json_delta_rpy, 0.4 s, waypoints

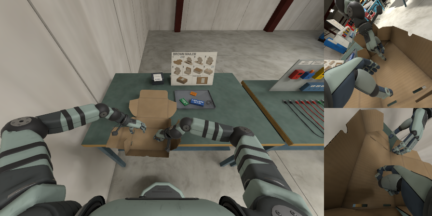R 421 4 875, -5 -8 -100, 54 83 -10, 0, tips 28 66 79, 25 91 102, 4 34 54, -8 31 50. L 456 154 930, -6 -2 -100, -14 99 -1, 62, tips 12 -2 105, 18 -76 106, 3 -77 105, -10 -77 102. Base. Head 0 50. Camera 130 0 1557, 64 0 -77, 0 -100 0

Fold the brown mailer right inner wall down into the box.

{"right": {"position": {"x": -0.6, "y": -1.4, "z": -5.2}, "rotation": {"roll": -1.1, "pitch": 0.5, "yaw": -0.2}, "index": {"index_x": -1.8, "index_y": 1.9, "index_z": -1.0}, "middle": {"middle_x": 0.0, "middle_y": -0.1, "middle_z": -0.5}, "ring": {"ring_x": -0.4, "ring_y": -0.1, "ring_z": 0.2}}, "left": {"position": {"x": 12.2, "y": 2.9, "z": 40.8}, "rotation": {"roll": -6.4, "pitch": 7.3, "yaw": 6.2}, "grip": 0.94, "thumb": {"thumb_x": 0.0, "thumb_y": 6.7, "thumb_z": -0.6}, "index": {"index_x": 0.0, "index_y": -7.2, "index_z": -0.4}, "middle": {"middle_x": 0.1, "middle_y": -7.0, "middle_z": -0.4}, "ring": {"ring_x": 0.0, "ring_y": -7.2, "ring_z": -0.1}}, "head": {"pan": -0.1, "tilt": -0.1}}
